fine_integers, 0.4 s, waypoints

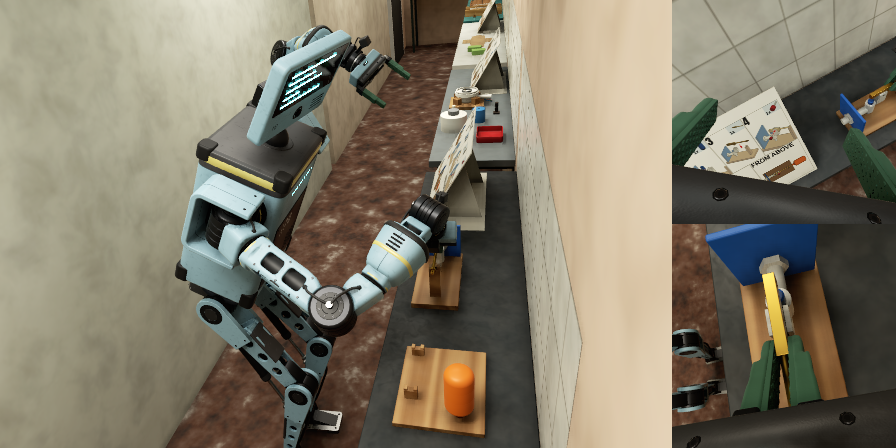R 527 -53 125, 0 57 -82, 100 1 0, 9. L 387 255 459, 80 -21 -56, -49 -76 -43, 110. Base. Camera 663 -1197 887, -29 82 -50, 96 26 -13
52684,-5303,12475,-18637,-18911,-5835,943,38653,25486,45925,-24551,10253,-14008,11000,0,0,0

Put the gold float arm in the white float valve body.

52690,-5238,11176,-18636,-18908,-5840,0,38643,25492,45929,-24548,10250,-14006,11000,4,-10,0
